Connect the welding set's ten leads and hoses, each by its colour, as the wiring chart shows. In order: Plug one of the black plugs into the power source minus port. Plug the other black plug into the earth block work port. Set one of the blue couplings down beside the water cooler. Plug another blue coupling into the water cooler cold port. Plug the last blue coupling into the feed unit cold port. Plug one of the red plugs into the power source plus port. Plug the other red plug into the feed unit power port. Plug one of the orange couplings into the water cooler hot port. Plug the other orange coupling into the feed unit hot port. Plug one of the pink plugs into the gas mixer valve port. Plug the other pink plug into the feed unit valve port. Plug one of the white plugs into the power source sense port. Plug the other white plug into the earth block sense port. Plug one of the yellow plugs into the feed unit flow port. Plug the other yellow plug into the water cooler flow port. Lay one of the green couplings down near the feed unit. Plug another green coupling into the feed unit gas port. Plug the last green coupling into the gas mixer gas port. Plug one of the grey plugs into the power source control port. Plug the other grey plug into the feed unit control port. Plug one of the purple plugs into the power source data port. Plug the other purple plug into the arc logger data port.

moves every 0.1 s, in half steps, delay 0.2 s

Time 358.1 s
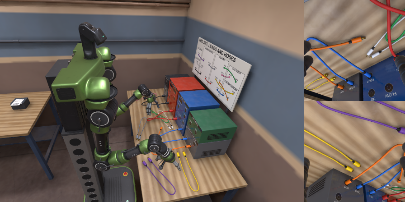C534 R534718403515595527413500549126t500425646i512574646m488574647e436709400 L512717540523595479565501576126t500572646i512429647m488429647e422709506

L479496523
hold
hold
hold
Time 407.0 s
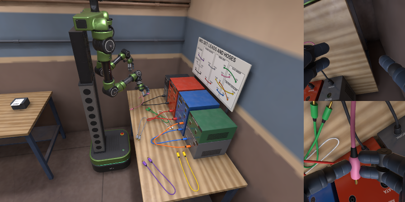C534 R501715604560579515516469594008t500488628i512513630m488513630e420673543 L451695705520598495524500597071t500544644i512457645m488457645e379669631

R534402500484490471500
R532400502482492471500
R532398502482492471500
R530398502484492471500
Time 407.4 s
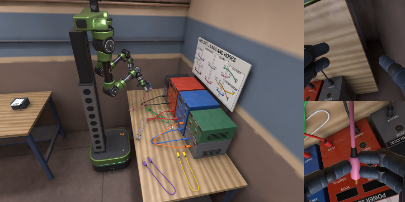C534 R508700604570570513506476597008t500488628i512513630m488513630e421673545 L451695705520598495524500597071t500544644i512457645m488457645e379669631

R530396502484492469500
R528396503486494469500
R528396503488496471500
R526396503491498472500
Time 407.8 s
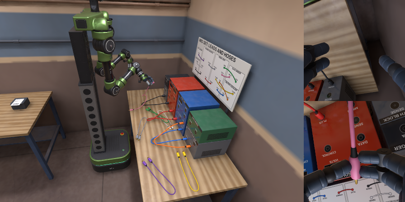C534 R513683605580559511498484599008t500488628i512513630m488513630e423673547 L451695705520598495524500597071t500544644i512457645m488457645e379669631

R524396503493498472500
R522396503493500472500
R520396503495500474500
R520394505495502474500
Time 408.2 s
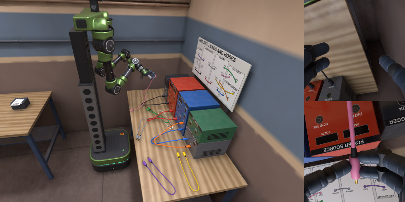C534 R518666606588547509495490599008t500488628i512513629m488513630e425672551 L451695705520598495524500597071t500544644i512457645m488457645e379669631

R520394507495502474500
R520394507495502474500
R520396505497502476500
R520394505497502476500
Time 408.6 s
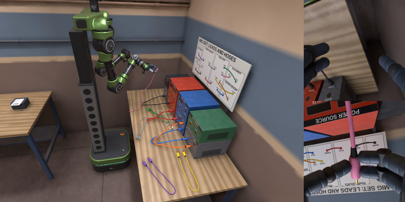C534 R521649607594535507495493600008t500488628i512513629m488513630e428671557 L451695705520598495524500597071t500544644i512457645m488457645e379669631

R518392505497502476500
R516392503497502476500
R514392503497502478500
R512392503497504480500
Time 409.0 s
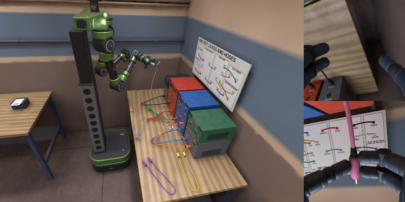C534 R525632608597523506495496600008t500488628i512513629m488513630e432669563 L451695705520598495524500597071t500544644i512457645m488457645e379669631

R510392505497504482500
R506400506497504486500
R504410506497504488500
R502430504497504490500
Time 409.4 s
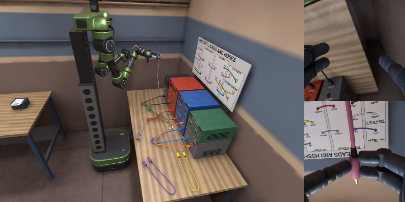C534 R527615609599513504497498600008t500488628i512513629m488513630e438666571 L451695705520598495524500597071t500544644i512457645m488457645e379669631

R502450500
R500472498
hold
R498494496500500498500
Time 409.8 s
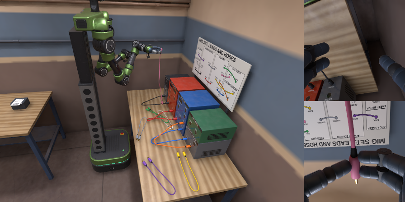C534 R528606610600509502498499600008t500488628i512513629m488513630e441663577 L451695705520598495524500597071t500544644i512457645m488457645e379669631

hold
hold
hold
hold
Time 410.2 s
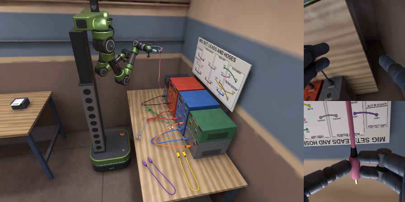C534 R528605610600509502498500600008t500488628i512513629m488513630e441663577 L451695705520598495524500597071t500544644i512457645m488457645e379669631

hold
hold
R498498496
hold
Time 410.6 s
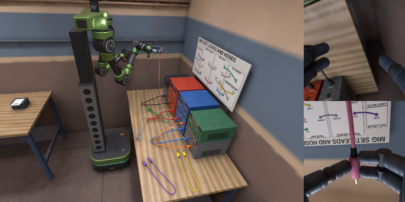C534 R528605610600509502498500600008t500488628i512513629m488513630e441663577 L451695705520598495524500597071t500544644i512457645m488457645e379669631

hold
hold
hold
hold
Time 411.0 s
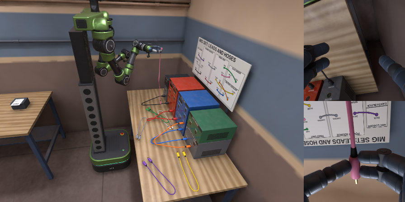C534 R528605610600509502498500600008t500488628i512513629m488513630e441663577 L451695705520598495524500597071t500544644i512457645m488457645e379669631

hold
hold
hold
hold
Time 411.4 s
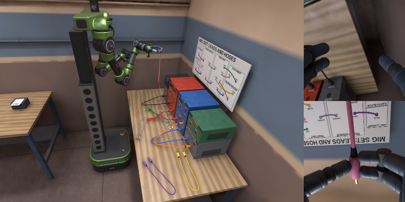C534 R528605610600509502498500600008t500488628i512513629m488513630e441663577 L451695705520598495524500597071t500544644i512457645m488457645e379669631

hold
hold
hold
hold
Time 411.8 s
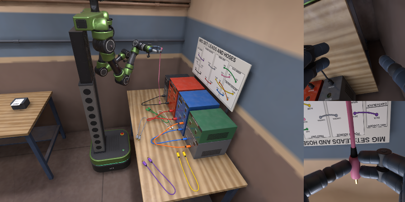C534 R528605610600509502498500600008t500488628i512513629m488513630e441663577 L451695705520598495524500597071t500544644i512457645m488457645e379669631

hold
hold
hold
hold
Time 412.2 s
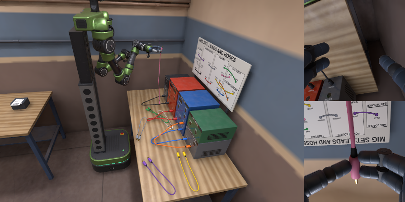C534 R528605610600509502498500600008t500488628i512513629m488513630e441663577 L451695705520598495524500597071t500544644i512457645m488457645e379669631

hold
hold
hold
hold
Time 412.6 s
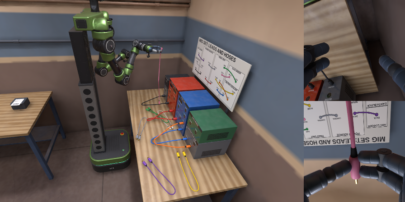C534 R528605610600509502498500600008t500488628i512513629m488513630e441663577 L451695705520598495524500597071t500544644i512457645m488457645e379669631

hold
hold
hold
hold
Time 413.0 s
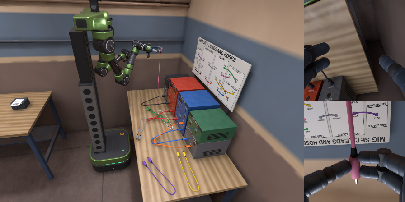C534 R528605610600509502498500600008t500488628i512513629m488513630e441663577 L451695705520598495524500597071t500544644i512457645m488457645e379669631

hold
Rt500504498i500496499m500496499
hold
hold
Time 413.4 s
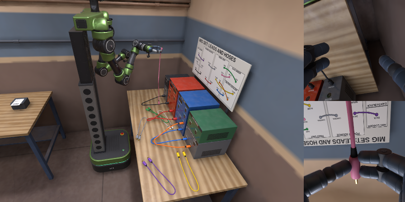C534 R528605610600509502498500600008t500488628i512513629m488513630e441663577 L451695705520598495524500597071t500544644i512457645m488457645e379669631

hold
hold
hold
hold
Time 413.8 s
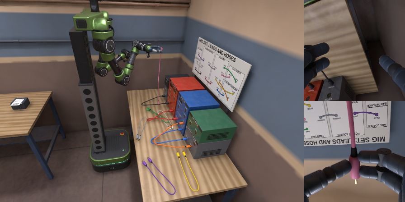C534 R528605610600509502498500600008t500488628i512513630m488512631e441663577 L451695705520598495524500597071t500544644i512457645m488457645e379669631

hold
hold
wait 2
R494488496
R490478497
